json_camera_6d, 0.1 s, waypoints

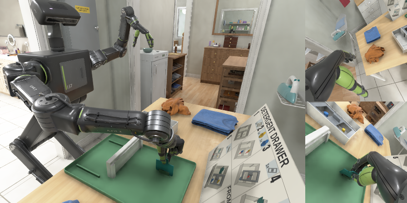R 44 203 598, -2 92 39, 47 -33 82, 0, tips 15 39 124, 24 53 125, 6 53 125, -10 40 63, -21 39 58. L -68 -368 1116, -2 92 39, -95 -14 28, 96, tips 15 12 123, 21 -106 124, 4 -106 125, -13 -107 122, -28 -104 102. Base. Camera 487, 2 -92 -39
{"right": {"position": [0.044, 0.203, 0.598], "rotation": [-0.881, -0.199, 0.429, 0.473, -0.332, 0.816], "gripper": 0.000, "thumb": [0.015, 0.039, 0.124], "index": [0.024, 0.053, 0.125], "middle": [0.006, 0.053, 0.125], "ring": [-0.010, 0.040, 0.063], "little": [-0.021, 0.039, 0.058]}, "left": {"position": [-0.068, -0.368, 1.116], "rotation": [-0.308, 0.362, -0.880, -0.951, -0.136, 0.277], "gripper": 0.096, "thumb": [0.015, 0.012, 0.123], "index": [0.021, -0.106, 0.124], "middle": [0.004, -0.106, 0.125], "ring": [-0.013, -0.107, 0.122], "little": [-0.028, -0.104, 0.102]}, "base": [0.000, 0.000, 0.000]}

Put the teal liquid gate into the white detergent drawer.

{"right": {"position": [0.044, 0.197, 0.596], "rotation": [-0.877, -0.195, 0.438, 0.480, -0.335, 0.811], "gripper": 0.000, "thumb": [0.016, 0.047, 0.121], "index": [0.023, 0.051, 0.124], "middle": [0.006, 0.048, 0.123], "ring": [-0.009, 0.040, 0.059], "little": [-0.021, 0.040, 0.055]}, "left": {"position": [-0.067, -0.368, 1.116], "rotation": [-0.308, 0.363, -0.880, -0.951, -0.135, 0.277], "gripper": 0.096, "thumb": [0.015, 0.012, 0.123], "index": [0.021, -0.106, 0.124], "middle": [0.004, -0.106, 0.125], "ring": [-0.013, -0.107, 0.122], "little": [-0.028, -0.104, 0.102]}, "base": [0.000, 0.000, 0.000]}
